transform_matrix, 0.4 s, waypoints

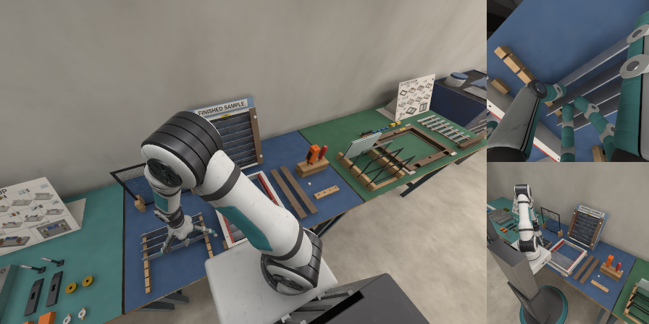R 355 283 95, -5 -1 -100, 100 -2 -5, 19, tips 0 -17 146, 111 -36 131, 11 14 147, -10 14 147, -112 -36 129. Base. Camera 12 158 922, 59 -26 -76, -40 -92 0
matrix: 0.015 0.999 -0.047 0.355 1.000 -0.015 -0.005 0.283 -0.006 -0.047 -0.999 0.095; gripper: 0.019; thumb: 0.000 -0.017 0.146; index: 0.111 -0.036 0.131; middle: 0.011 0.014 0.147; ring: -0.010 0.014 0.147; little: -0.112 -0.036 0.129
base: 0.000 0.000 0.000

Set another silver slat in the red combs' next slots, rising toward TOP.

matrix: 0.015 0.998 0.066 0.350 1.000 -0.015 -0.003 0.340 -0.002 0.066 -0.998 0.075; thumb: 0.000 -0.018 0.146; index: 0.113 -0.037 0.129; little: -0.112 -0.036 0.130
